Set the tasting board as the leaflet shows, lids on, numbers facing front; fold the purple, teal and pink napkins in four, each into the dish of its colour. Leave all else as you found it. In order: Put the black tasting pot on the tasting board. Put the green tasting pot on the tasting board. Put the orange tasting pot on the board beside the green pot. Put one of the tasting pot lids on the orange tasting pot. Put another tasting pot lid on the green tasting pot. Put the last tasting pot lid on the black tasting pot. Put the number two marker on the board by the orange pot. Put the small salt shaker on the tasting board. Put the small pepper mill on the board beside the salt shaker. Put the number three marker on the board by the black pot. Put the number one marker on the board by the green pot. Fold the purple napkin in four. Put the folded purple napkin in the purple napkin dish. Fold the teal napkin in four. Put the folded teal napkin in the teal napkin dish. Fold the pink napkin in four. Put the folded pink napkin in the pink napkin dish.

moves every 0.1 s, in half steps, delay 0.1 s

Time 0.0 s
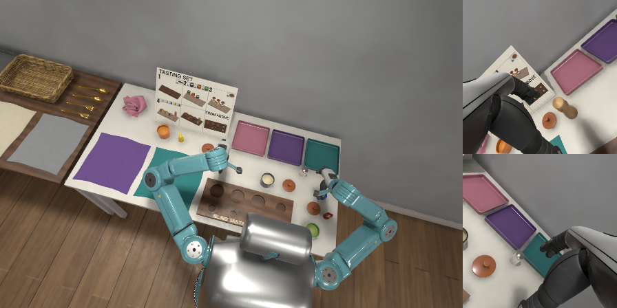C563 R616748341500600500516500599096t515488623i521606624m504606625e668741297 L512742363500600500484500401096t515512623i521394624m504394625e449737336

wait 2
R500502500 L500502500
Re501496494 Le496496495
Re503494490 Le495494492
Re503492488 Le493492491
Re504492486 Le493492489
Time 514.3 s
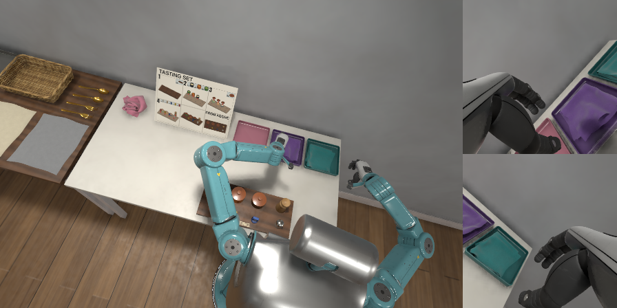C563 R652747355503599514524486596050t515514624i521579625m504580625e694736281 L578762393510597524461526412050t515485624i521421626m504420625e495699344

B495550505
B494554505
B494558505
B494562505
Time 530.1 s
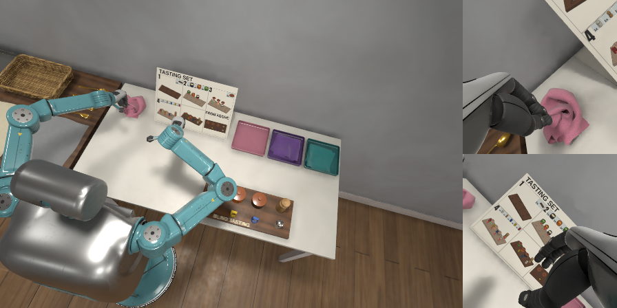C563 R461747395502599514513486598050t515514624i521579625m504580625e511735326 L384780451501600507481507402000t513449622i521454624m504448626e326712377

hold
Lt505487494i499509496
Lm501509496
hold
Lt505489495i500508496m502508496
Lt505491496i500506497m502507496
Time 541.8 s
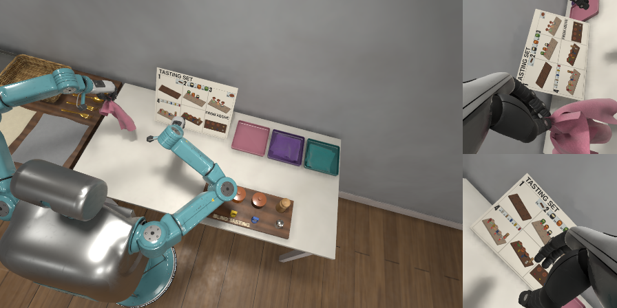C563 R461747395502599514513486598050t515514624i521579625m504580625e511735326 L388727421485597521419500441000t516457622i523444625m504447623e312685363

hold
hold
Lt503480491
hold
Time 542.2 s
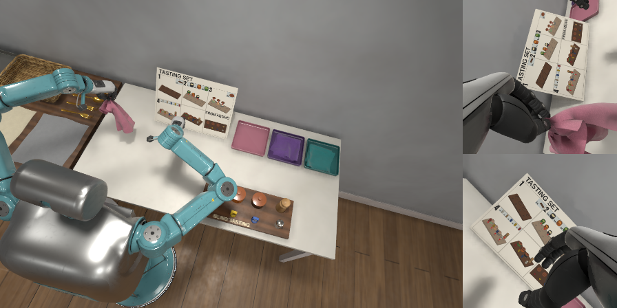C563 R461747395502599514513486598050t515514624i521579625m504580625e511735326 L388727421485597521419500441000t514457622i520444625m504448623e312685363

hold
Li500518492m501505498
hold
hold
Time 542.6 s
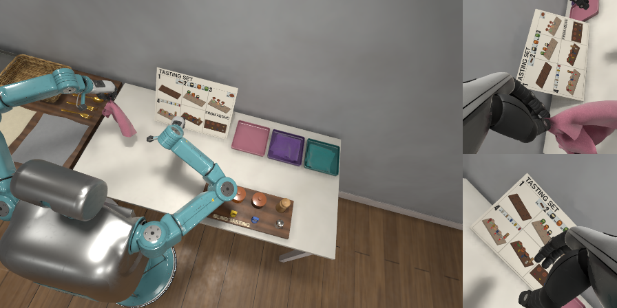C563 R461747395502599514513486598050t515514624i521579625m504580625e511735326 L388727421485597521419500441000t514457622i521444625m504448623e312685363

hold
Li496516493
hold
hold
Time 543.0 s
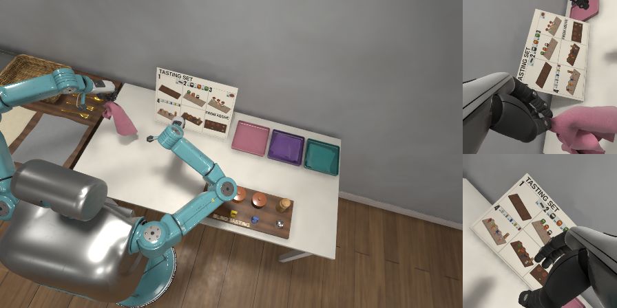C563 R461747395502599514513486598050t515514624i521579625m504580625e511735326 L388727421485597521419500441000t516457623i525446625m504447623e312685363

hold
Lt503479491
hold
hold
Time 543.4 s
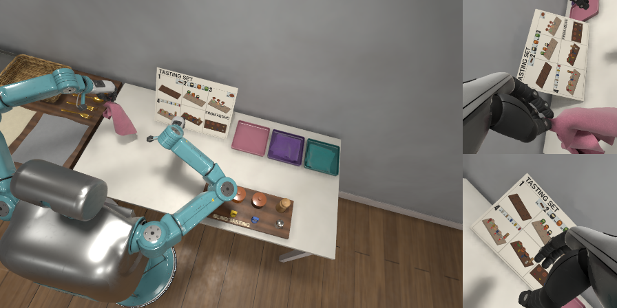C563 R461747395502599514513486598050t515514624i521579625m504580625e511735326 L388727421485597521419500441000t515457623i526447625m504447623e312685363

Lt503479490
Lm500506497
hold
hold
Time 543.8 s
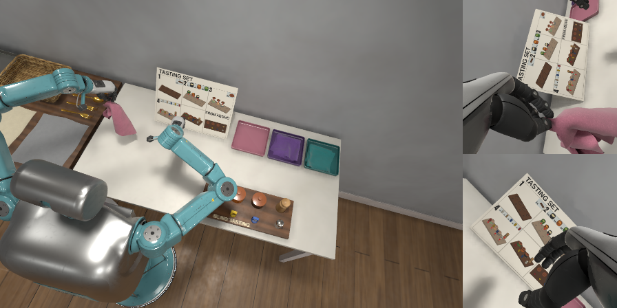C563 R461747395502599514513486598050t515514624i521579625m504580625e511735326 L388727421485597521419500441000t515457623i526447625m504447624e312685363

hold
hold
hold
hold
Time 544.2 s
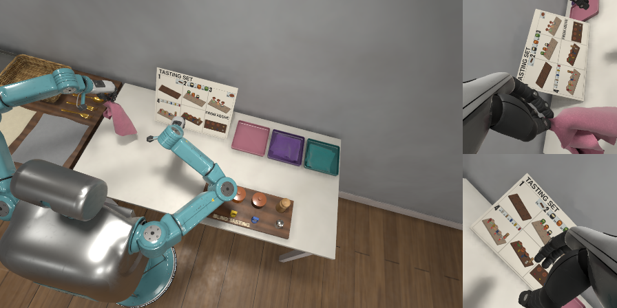C563 R461747395502599514513486598050t515514624i521579625m504580625e511735326 L388727421485597521419500441000t515456623i526448625m503447624e312685363

hold
R500494500e495504501 L500494500e497512505
R499478497e489500503 L501478498e495522516
R499462497e483490501 L499462497503500499500e496520519
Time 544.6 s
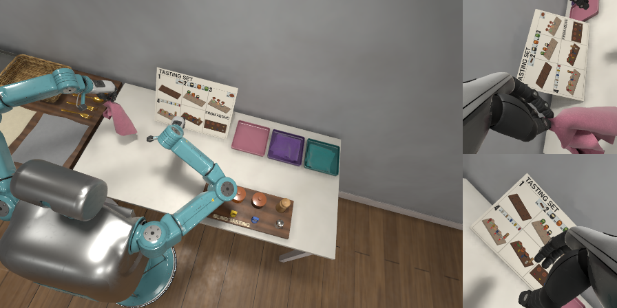C563 R462747395502599514513486598050t515514624i521579625m504580625e511736326 L388727421485597521419500442000t515456623i526448625m503447624e311686363

R499450497e479478499 L499450497e501512517
R499446497e480470498 L498444499e509502512
R500450500e483468497 L500450500e511494509
R501456503e486468496 L500456500e511488504
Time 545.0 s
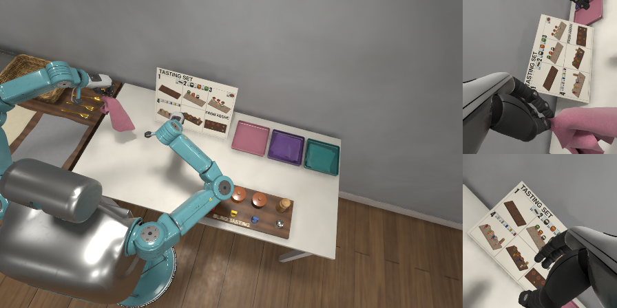C563 R461736394502599514513486598050t515514624i521579625m504580625e507731326 L387717420485596522419501441000t515456623i526448625m503447624e312689366

R501462503e487472495 L500460500e511486504
R500458500e487470495 L502460501e514488504
R500460500e487472495 L501462503e514490504
R501464503e484476495 L501466503e516494505
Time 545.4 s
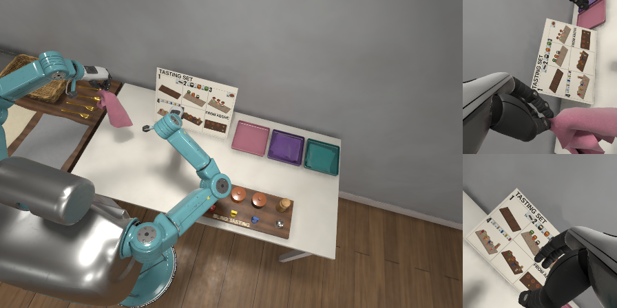C563 R461729395502599514513486598050t515514624i521579625m504580625e504725326 L387709420485596522419501441000t515456623i526448625m503447624e314686367

R499476502e483482493 L501474503499500502500e516498505
Re487496495 Le515512506
R500500500
L502504501
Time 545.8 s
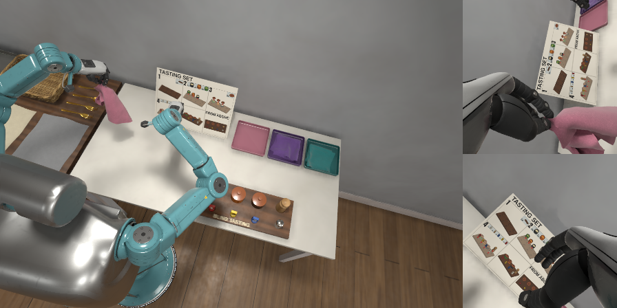C563 R461722395502599514513486598050t515514624i521579625m504580625e501721324 L387702421485597521419500441000t515456623i526448625m503447624e317686368

hold
hold
hold
hold
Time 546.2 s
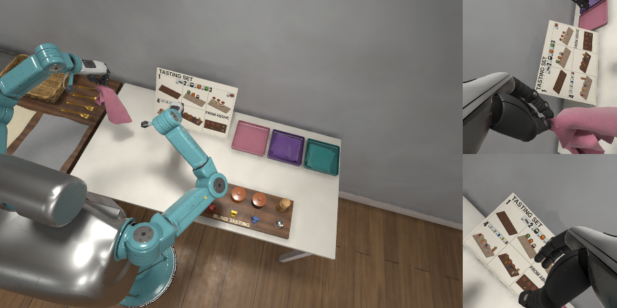C563 R461722395502599514513486598050t515514624i521579625m504580625e500722325 L388702421485596521419500441000t515456623i526448625m503447624e317687369

hold
B498500500
B489502499
B474504498
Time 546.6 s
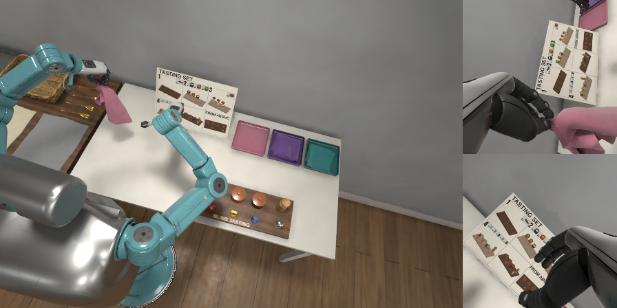C563 R461722395502599514513486598050t515514624i521579625m504580625e500722324 L388703421485596521419500441000t515456623i526448625m503447624e317687368

B460507498
B450509498
R498496496 B445510497
B444509497
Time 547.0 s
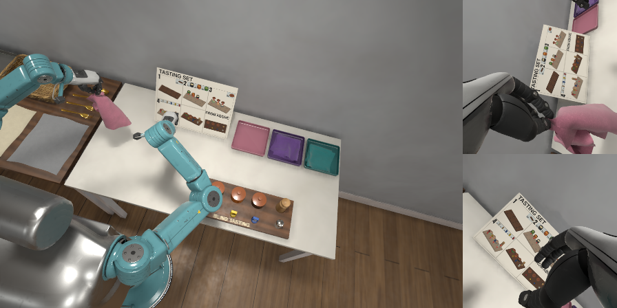C563 R456722380502599514514486598050t515514624i521579625m504580625e495721309 L382702406485596521419500442000t515456623i526448625m503447624e312687354

B448509497
B457508497
B469505498
B484502499
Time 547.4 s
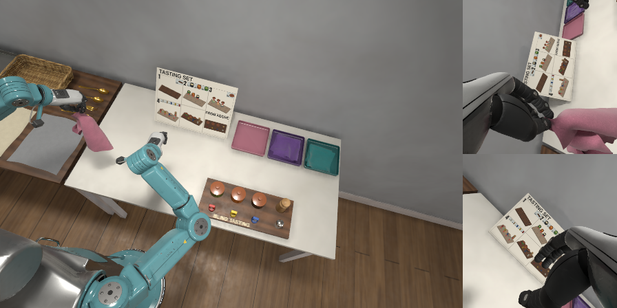C563 R448722357502599514515485598050t515514624i521579625m504580625e486721287 L375702384485596522418500443000t515456623i526448625m503447624e304687334

hold
hold
hold
hold
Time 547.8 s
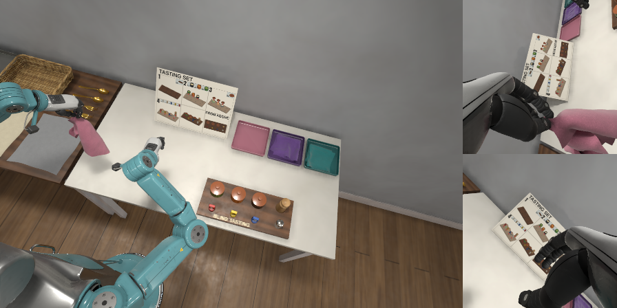C563 R447722354502599514515486598050t515514624i521579625m504580625e485721283 L374703381485596522418500443000t515456623i526448625m503447624e302687330

hold
hold
hold
hold
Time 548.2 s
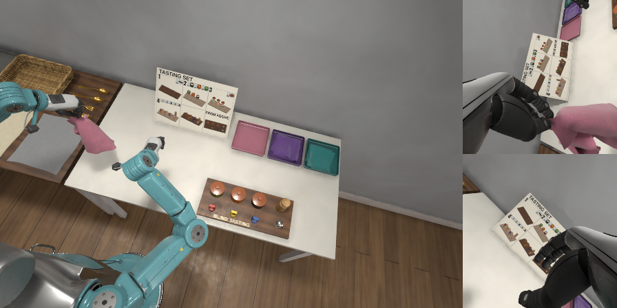C563 R447722354502599514515486598050t515514624i521579625m504580625e485721283 L374702381485596522418500443000t515456623i526448625m503447624e302687330

hold
hold
hold
hold
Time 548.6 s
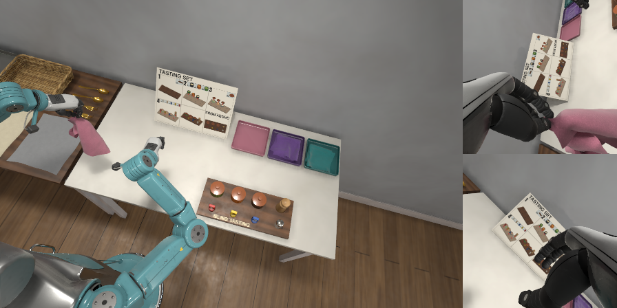C563 R447722354502599514515486598050t515514624i521579625m504580625e485721283 L374702381485596522418500443000t515456623i526448625m503447624e302687330

hold
hold
hold
hold
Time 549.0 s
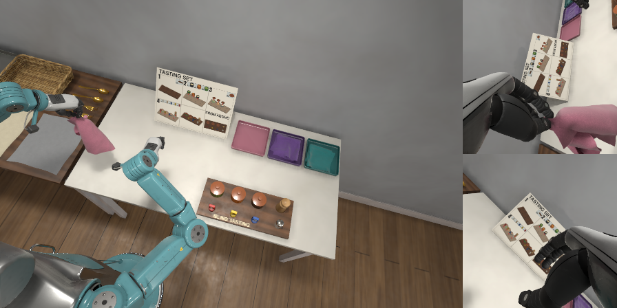C563 R447722354502599514515486598050t515514624i521579625m504580625e485721283 L374702381485596522418500443000t515456623i526448625m503447624e302687330

hold
hold
hold
hold
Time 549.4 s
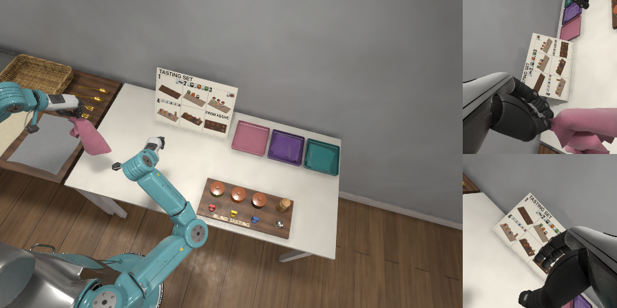C563 R447722354502599514515486598050t515514624i521579625m504580625e485721283 L374702381485596522418500443000t515456623i526448625m503447624e302687330

hold
hold
hold
hold
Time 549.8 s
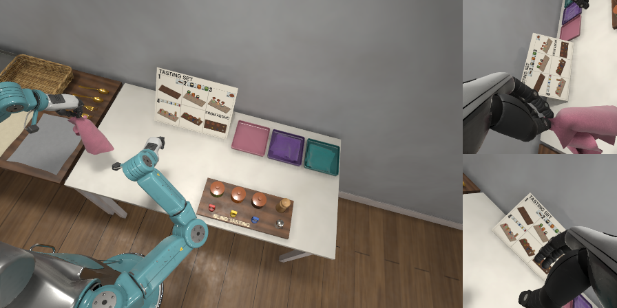C563 R447722354502599514515486598050t515514624i521579625m504580625e485721283 L374702381485596522418500443000t515456623i526448625m503447624e302687330

hold
hold
hold
hold
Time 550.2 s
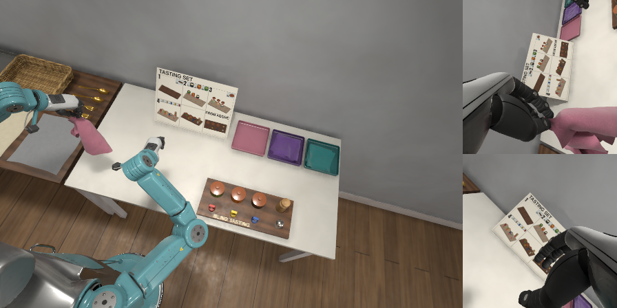C563 R447722354502599514515486598050t515514624i521579625m504580625e485721283 L374702381485596522418500443000t515456623i526448625m503447624e302687330

hold
hold
hold
hold
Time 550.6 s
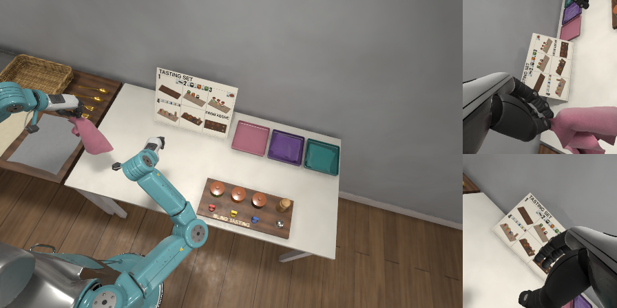C563 R447722354502599514515486598050t515514624i521579625m504580625e485721283 L374702381485596522418500443000t515456623i526448625m503447624e302687330

hold
hold
hold
hold
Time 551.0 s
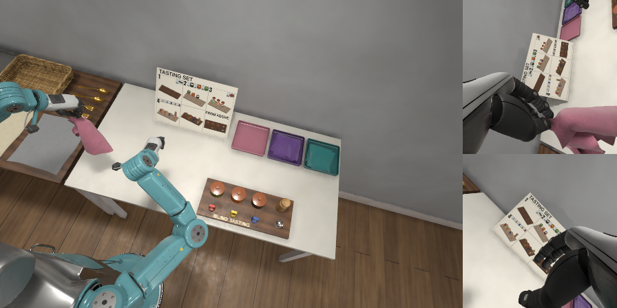C563 R447722354502599514515486598050t515514624i521579625m504580625e485721283 L374702381485596522418500443000t515456623i526448625m503447624e302687330

hold
hold
hold
hold
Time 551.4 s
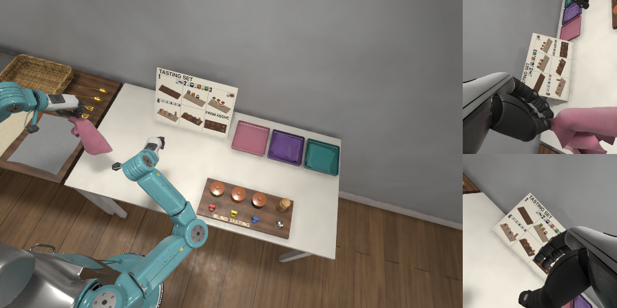C563 R447722354502599514515486598050t515514624i521579625m504580625e485721283 L374702381485596522418500443000t515456623i526448625m503447624e302687330

hold
hold
hold
hold
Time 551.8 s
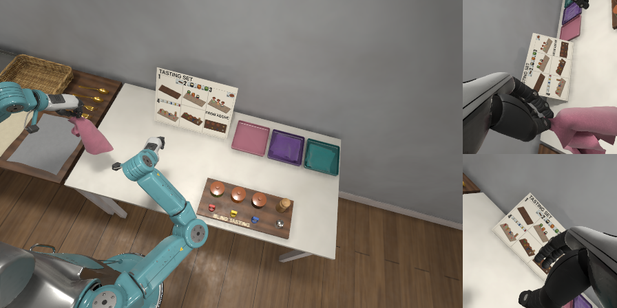C563 R447722354502599514515486598050t515514624i521579625m504580625e485721283 L374702381485596522418500443000t515456623i526448625m503447624e302687330

hold
hold
hold
hold
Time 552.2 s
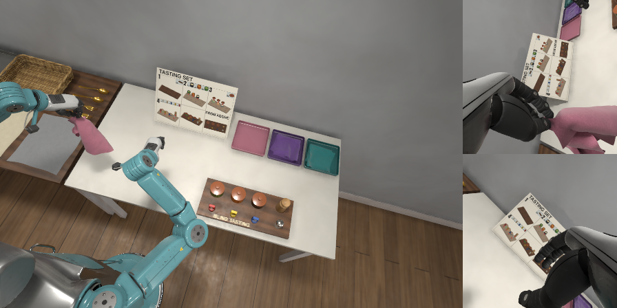C563 R447722354502599514515486598050t515514624i521579625m504580625e485721283 L374702381485596522418500443000t515456623i526448625m503447624e302687330

hold
hold
hold
hold
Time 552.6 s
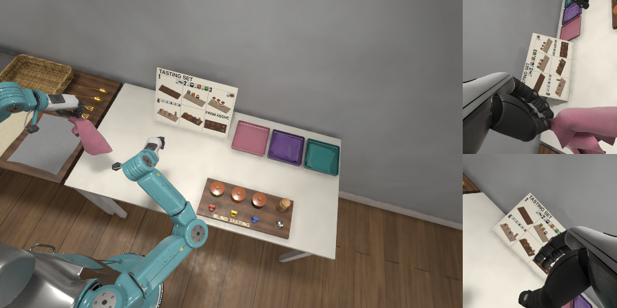C563 R447722354502599514515486598050t515514624i521579625m504580625e485721283 L374702381485596522418500443000t515456623i526448625m503447624e302687330

hold
hold
hold
hold
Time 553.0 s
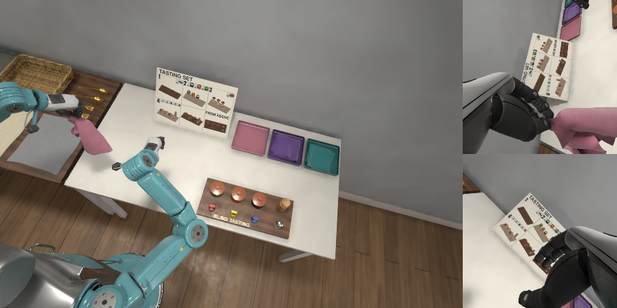C563 R447722354502599514515486598050t515514624i521579625m504580625e485721283 L374702381485596522418500443000t515456623i526448625m503447624e302687330

hold
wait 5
R500502500501500503500
R497504501500498507500t500501500
R496508500499496513500m500499500
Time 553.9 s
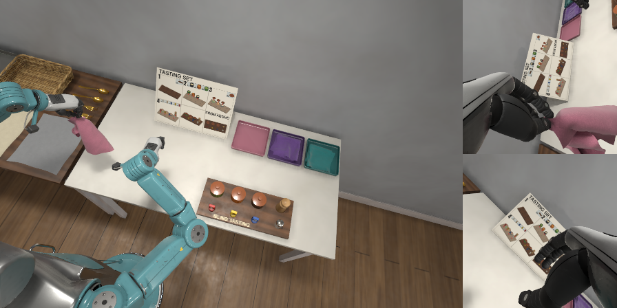C563 R447722354501599514515486598050t515514624i521579625m504580625e485722283 L373702381485596522418500443000t515456623i526448625m503447624e302687330

R494514499500496519500t500502500i500499500m500498500
R489518498501496526500t501504500i500498500m500499500
R487520499501494531500t500502500m500498500
R487522499500492532500t500503500i500498500m500499500
